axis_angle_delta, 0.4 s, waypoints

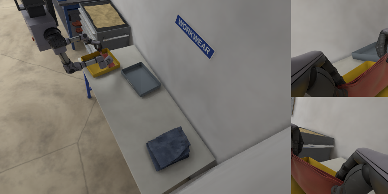R 532 -84 921, 24 50 -83, 87 26 41, 2, tips 15 31 124, 21 49 125, 5 48 126, -11 47 122, -28 48 110. L 532 90 924, 24 -51 -83, -87 27 -41, 2, tips 15 -30 124, 20 -47 124, 5 -47 125, -11 -47 122, -28 -48 109. Base. Camera -168 -1431 2415, 43 39 -81, 81 -56 16

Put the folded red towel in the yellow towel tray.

right position: -5.2 -0.2 -4.7; rotation: -0.67 -0.40 -0.63 4.3; gripper: 0.0; thumb: 0.1 1.0 -0.3; index: -0.1 -0.7 -0.3; middle: 0.0 -0.4 -0.2; ring: 0.0 0.0 0.0; little: 0.0 0.1 0.0
left position: -5.3 -0.2 -4.8; rotation: 0.69 -0.41 0.59 4.3; gripper: 0.0; thumb: 0.0 -1.1 -0.3; index: 0.0 0.5 -0.2; middle: 0.0 0.3 -0.2; ring: 0.0 0.0 0.0
base: 0.0 0.0 0.0
